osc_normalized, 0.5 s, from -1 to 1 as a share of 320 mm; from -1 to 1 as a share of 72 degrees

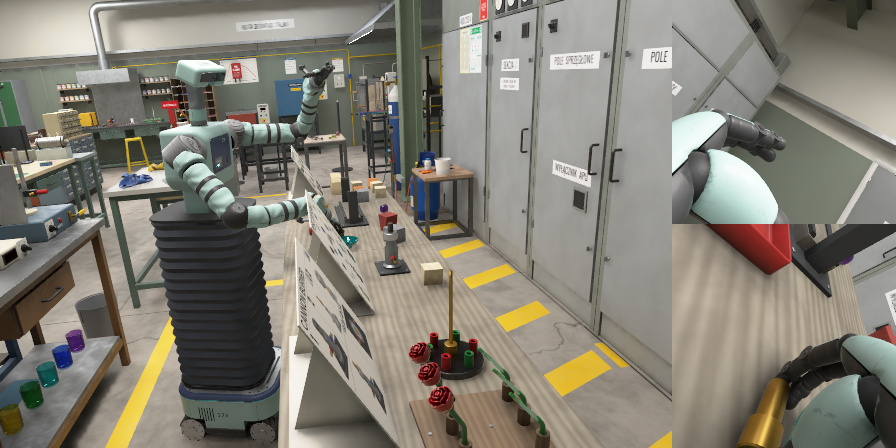R 520 -73 14, 19 -8 -98, 40 92 1, 47, tips 12 6 104, 20 70 105, 5 62 104. L 476 47 641, -18 -98 9, -93 15 -33, 81, tips 13 10 103, 20 -89 104, 5 -89 105. Base. Camera 821 -1763 629, -17 94 -30, 99 15 -8

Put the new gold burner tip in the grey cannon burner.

[-0.028, 0.010, 0.003, 0.000, 0.000, 0.000, 0.20, 0.000, 0.000, 0.000, 0.000, 0.000, 0.000, 0.000, 0.000, 0.000, 0.000, 0.000, 0.000, 0.000, 0.000, 0.000, -1.00, 0.000, 0.000, 0.000, 0.000, 0.000, 0.000, 0.000, 0.000, 0.000, 0.000, 0.000, 0.000]
